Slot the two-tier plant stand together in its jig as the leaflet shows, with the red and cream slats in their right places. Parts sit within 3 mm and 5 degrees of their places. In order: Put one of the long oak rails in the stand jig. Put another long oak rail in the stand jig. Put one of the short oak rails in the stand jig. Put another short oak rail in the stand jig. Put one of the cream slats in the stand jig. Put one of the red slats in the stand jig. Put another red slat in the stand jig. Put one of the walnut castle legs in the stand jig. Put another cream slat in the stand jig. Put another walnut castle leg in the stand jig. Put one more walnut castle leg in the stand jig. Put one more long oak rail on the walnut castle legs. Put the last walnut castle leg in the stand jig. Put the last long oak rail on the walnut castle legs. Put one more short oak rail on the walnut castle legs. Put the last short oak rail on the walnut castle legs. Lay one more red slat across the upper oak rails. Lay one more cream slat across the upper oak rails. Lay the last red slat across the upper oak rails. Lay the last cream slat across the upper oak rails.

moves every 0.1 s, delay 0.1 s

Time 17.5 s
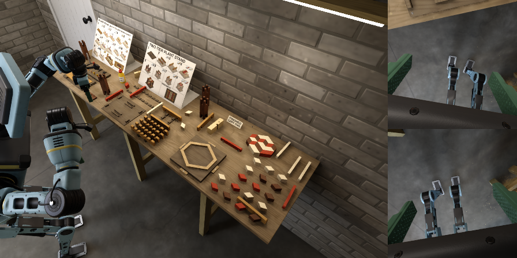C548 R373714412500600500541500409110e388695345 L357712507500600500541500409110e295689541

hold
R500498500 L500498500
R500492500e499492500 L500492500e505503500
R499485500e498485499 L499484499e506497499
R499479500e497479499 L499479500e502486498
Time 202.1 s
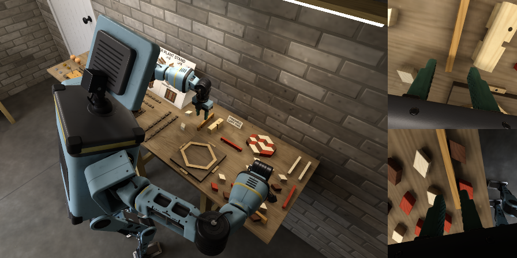C548 R560746371501600499430500428022e511679313 L510746499500600500578500437046e438685524

R499500500490500490500
R499500502488500488500
R499501501488500488500
R499502500488500487500
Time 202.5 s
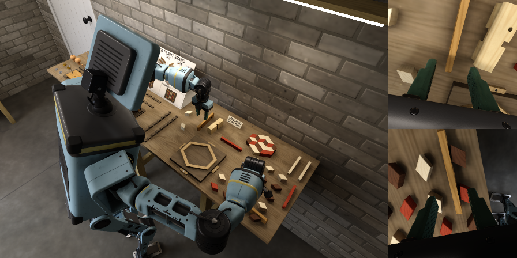C548 R560746371512599488430500428044e512678314 L510746499500600500578500437046e438685524

R499502500488501487500
R499502500488501488500
R499501500488500489500
R499500500492500493500
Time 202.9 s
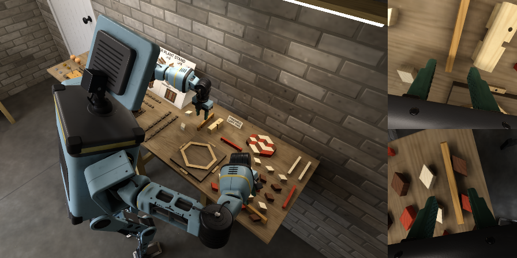C548 R559746371530591471430500429044e514678318 L510746499500600500578500437046e438685524

hold
hold
hold
hold
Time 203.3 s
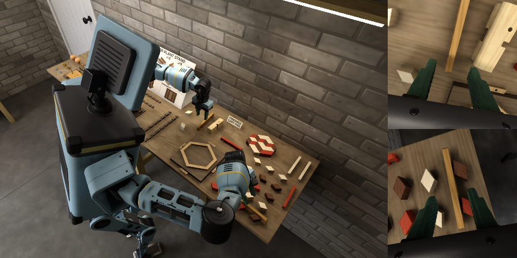C548 R559746371536587465430500429044e515678320 L510746499500600500578500437046e438685524

R505507495500500500473
R510513490
R511519489
R510521492501499500500
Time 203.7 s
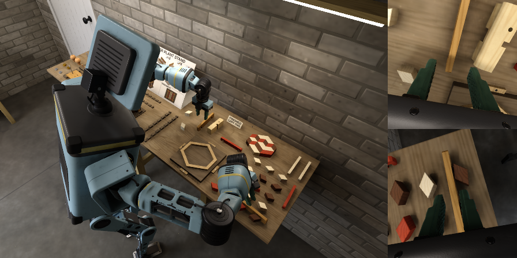C548 R562750369535587465430500429017e515680320 L510746499500600500578500437046e438685524

R506522496e501505502
R503520499
R501517500
R500513500
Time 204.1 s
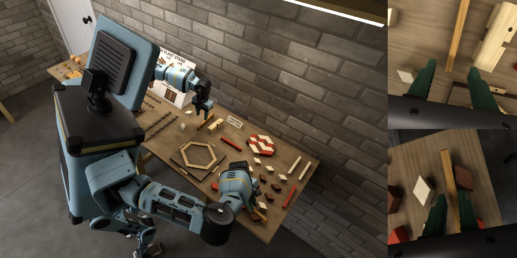C548 R564759367536587465430500428017e515682321 L510746499500600500578500437046e438685524

R500507500
hold
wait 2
R500503500
R500506500
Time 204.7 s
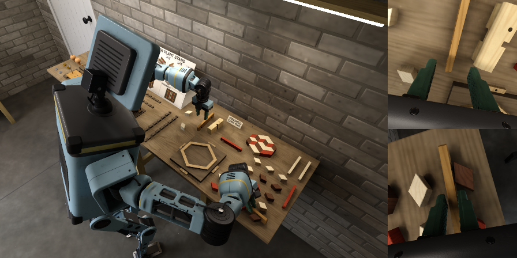C548 R564762367536587466430500428017e515684321 L510746499500600500578500437046e437685524

R500506500
R500505500
hold
hold
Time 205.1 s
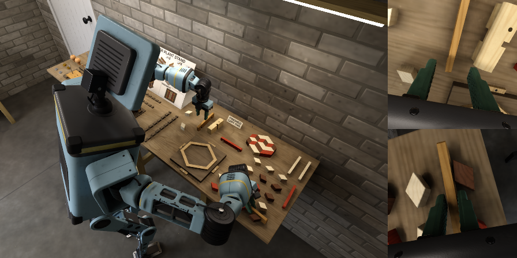C548 R564764367536587466430500428017e516685322 L510746499500600500578500437046e438685524

hold
R500500500500500500483
hold
hold
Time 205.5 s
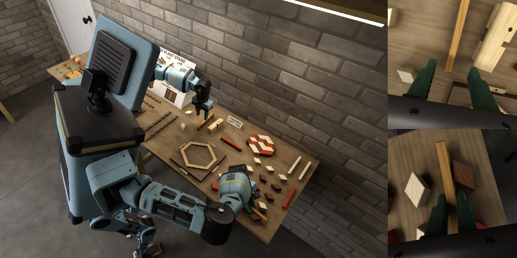C548 R564764367536587466430500428012e516685322 L510746499500600500578500437046e438685524

hold
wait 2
R498489502
R496477505
R491467510
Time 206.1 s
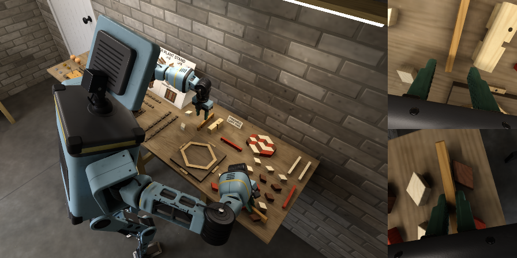C548 R564761368536587466430500428011e516684322 L510747499500600500578500437046e438685524

R485463516
R481462523502501502500
R477465529504500504500
R474472533506500507500e504486512
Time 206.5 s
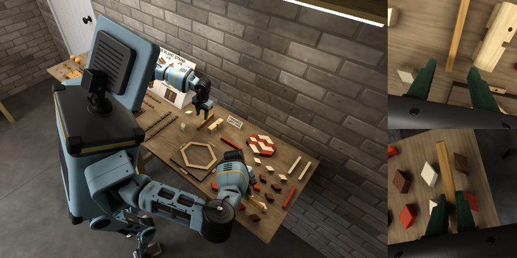C548 R557746375534588468430501429011e516679321 L510746499500600500578500437046e438685524

R472478536507500508500e505487515
R471482539508500508500
R470487541508500509500
R470490542508500509500
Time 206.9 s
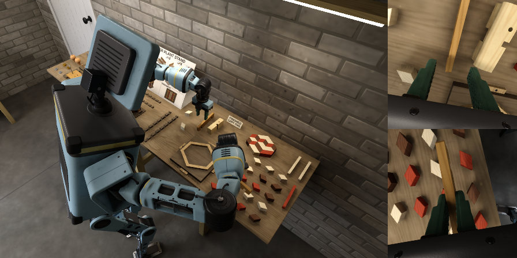C548 R545736391524594477430501428011e518674327 L510747499500600500578500437046e438685524

R469493542508500509500
R469496543508500508500
R470497544508500508500e506499527
R471499542508500508500e505500526
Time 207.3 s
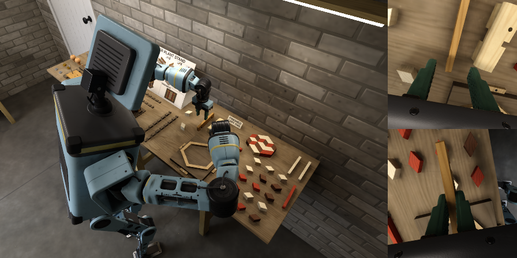C548 R531734410512599488430500428011e520674338 L510746499500600500578500437046e438685524

R472499539507500507500e504503524
R476500534506500506500e502503522
R482500528505500505500
R491500517
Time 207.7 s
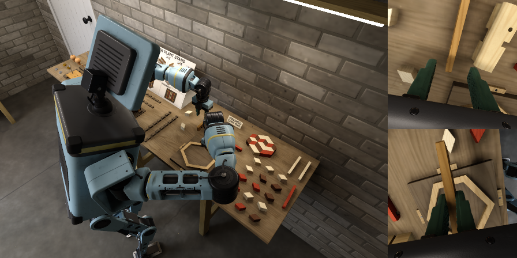C548 R520733426502600498430500428011e522674349 L510746499500600500578500437046e437685524

R497502505501500501500
hold
hold
L504508505500500500475
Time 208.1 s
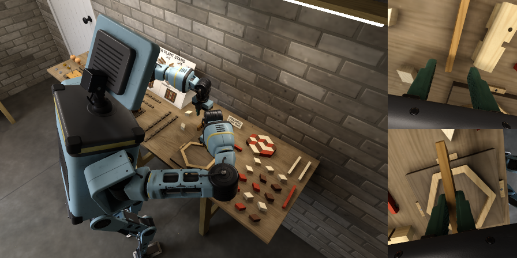C548 R519734428501600500430500428011e522675351 L510746499500600500578500437046e437685524

L507516509
L508523510
L507524508501500500500
L504524504
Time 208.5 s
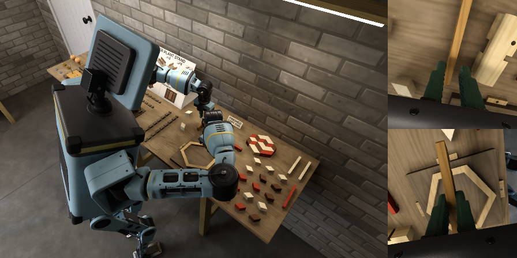C548 R519734428501600500430500428011e522675351 L513754502500600500578500437021e439688522

L501522501
L499519500
L499515500
L500507500
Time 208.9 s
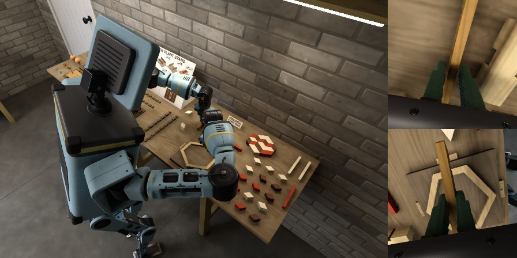C548 R519734428501600500430500428011e522675351 L513763503500600501578501437021e440693520

hold
L499500500
hold
L500500500500500500479
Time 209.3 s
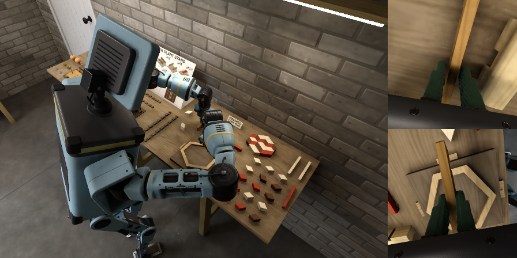C548 R519734428501600500430500428011e522675351 L513764503500600501578500437021e440693520

hold
hold
hold
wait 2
L500489500
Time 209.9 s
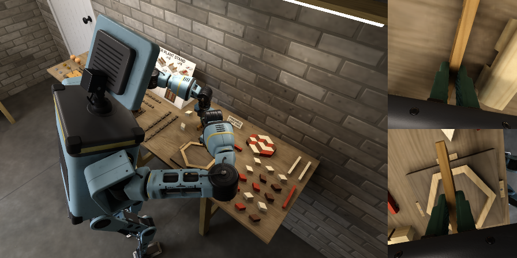C548 R519734428501600500430500428011e522675351 L513764503500600501578500437011e440693520

L499477501
L497467500500505500500
L494464499499511500500
L488462498499516500500
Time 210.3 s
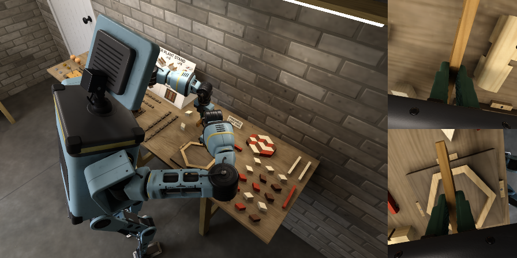C548 R519734428501600500430500428011e522675351 L512753503500600501575500433011e439689522

L482462497500517500500
L479463497500518500500
L479464497500518500500
L479465497500518501500e485480512
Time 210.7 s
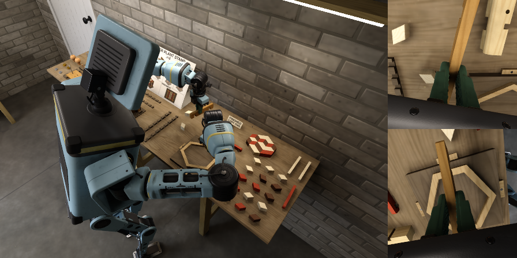C548 R519734428501600500430500428011e522675351 L505737502501600500555499417011e433681528

L479466496500518501500e486480510
L477467496500518500500
L475468496499517500500
L476472497499515501500
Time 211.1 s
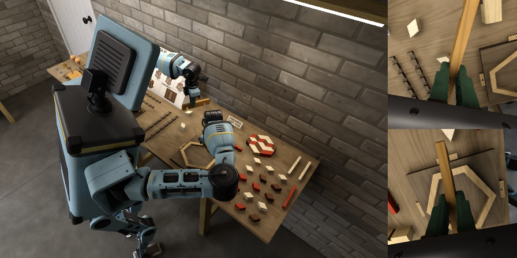C548 R519734428501600500430500428011e522675351 L495723500502600500531500405011e426673533

L481477497500513501500
L489486498500508500500
R500500500
hold
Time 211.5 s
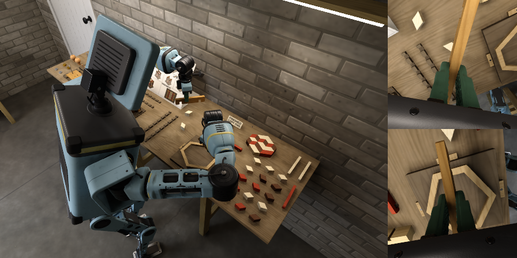C548 R519734428501600500430500428011e522675351 L488715499501600499516499401011e421669536

L501500500
hold
B499503506
B497507517
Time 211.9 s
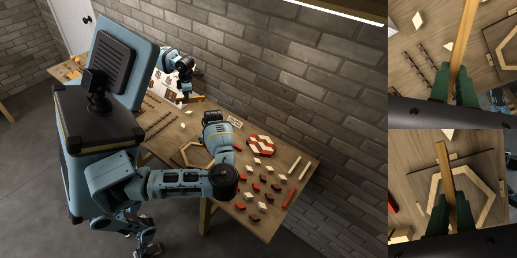C548 R519734428501600500430500428011e522675351 L488715499501600499516499401011e421669536

B494511530
R498499502500500500500 B492516542
B490520552
B488523561
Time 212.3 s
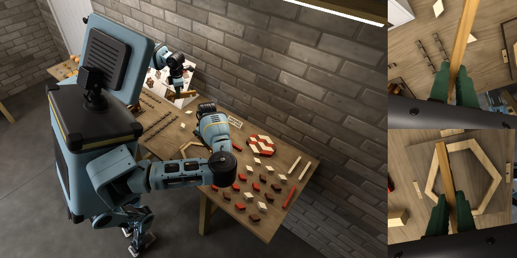C548 R511734443500600500438500422011e522675364 L474715510501600499526499403011e406669540

B486526568
B485528573
B484529576
B484529578
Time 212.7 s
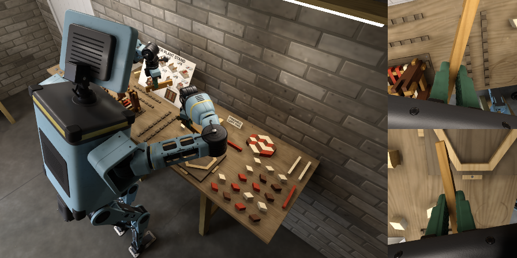C548 R489734472500600500455500411011e517675395 L439715530501600499545499411011e369669545

B484529577
B484528574
B485526569
B487523563
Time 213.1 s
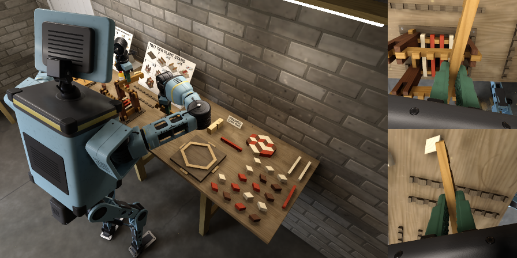C548 R460734498500600500476500403011e504675430 L398715543501600500564499423011e326669541

B490520554
B492517544
B494512532
B496508520
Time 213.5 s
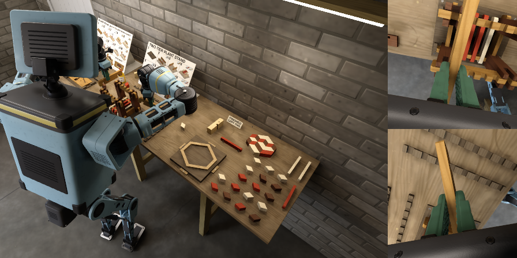C548 R437734511501600500492500400011e490675452 L369715546502600500575499434011e295669532

B498503509
hold
hold
hold
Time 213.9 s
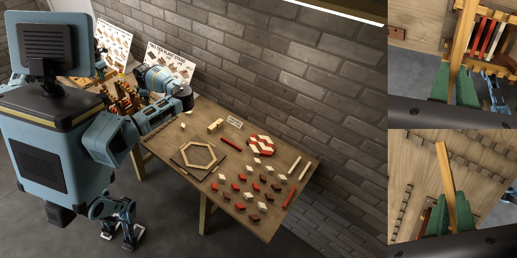C548 R433734512500600500494500400011e486675456 L365715545501600500577499436011e289669530

hold
hold
hold
hold
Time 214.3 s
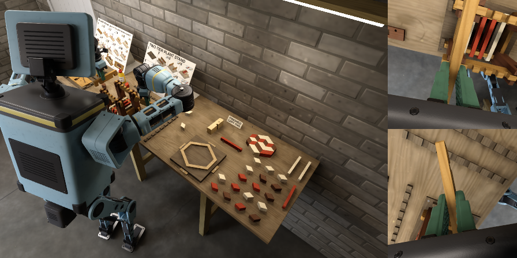C548 R433734512500600500494500400011e487675456 L365715546501600500577499436011e289669530

L505507499
L509514499500501500500
L509517500
L507515500500501500500
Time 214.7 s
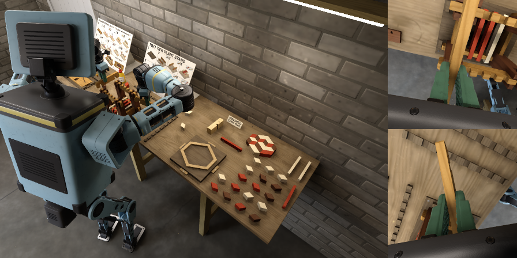C548 R433734512500600500494500400011e487675456 L367718545501600500576499435011e291671530

L504510500
hold
hold
hold
L500505500
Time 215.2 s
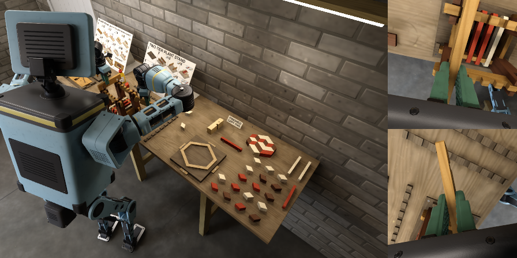C548 R433734512500600500494500400011e487675456 L368722545501600500576499435011e292673531

L499510500
L499513500
L500512500
L500508499
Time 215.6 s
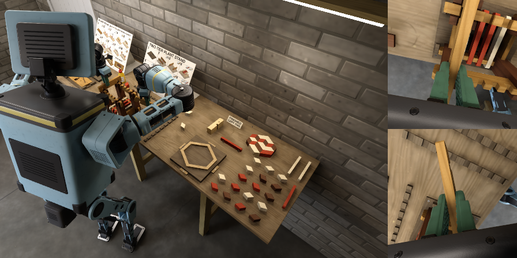C548 R433734512500600500494500400011e487675456 L368725545501600500576499435011e292675531

hold
hold
L500500500
L500501500
L500507500
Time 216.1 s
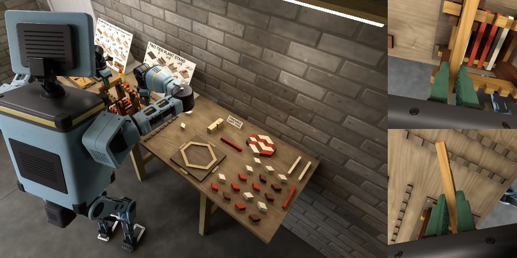C548 R433734512500600500494500400011e487675456 L368727545501600500576499435011e292676531

L500514500
L500517500
L500517500
L500513500
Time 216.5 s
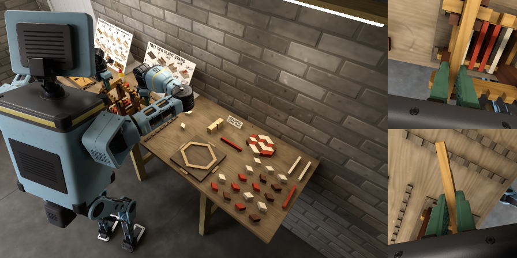C548 R433733512500600500494500400011e487675456 L368731545502600501576499435011e292678531

hold
L500512501
hold
L500511501
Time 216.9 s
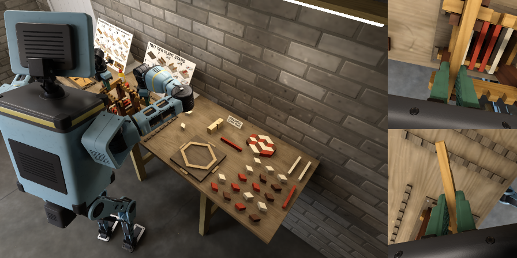C548 R433734512500600500494500400011e487675456 L368732545502600501576499435011e292678531

L500507500
L499494499
L499492498500500501500
L500494499499500502500
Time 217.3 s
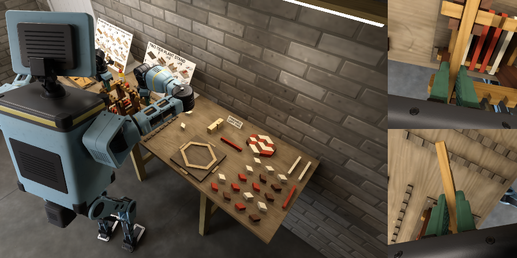C548 R434734512500600500494500400011e487675456 L368733545501600500576499435011e292679531

L500497500498500502500
L501496501497500502500
L501495501497500503500
L500495500498500503500
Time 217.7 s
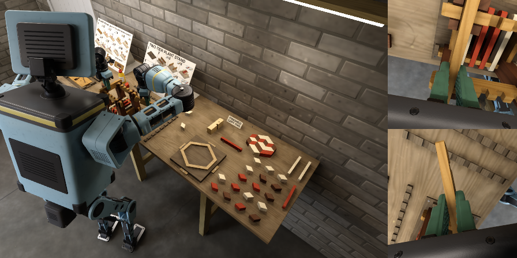C548 R433734512500600500494500400011e487675456 L368731545498600497576500435011e294678531

L500495500498500502500
L500496500498500502500
L500497500
hold
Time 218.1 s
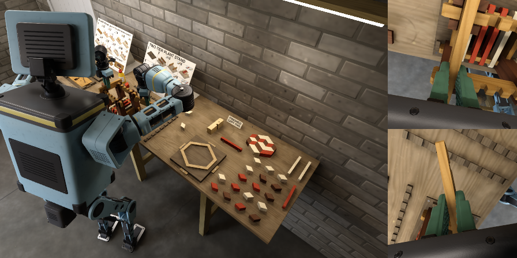C548 R433734512500600500494500400011e487675456 L368729545494600494576500435011e296676531

hold
hold
L500502501503500497500
L500505501506501494500
L500508500505501495500
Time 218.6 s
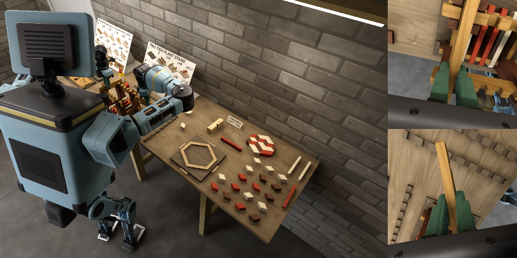C548 R434734512500600500494500400011e487675456 L368729545496600496576500435011e295676531

L500510499502500498500
L500512500
L500511500
L500507500
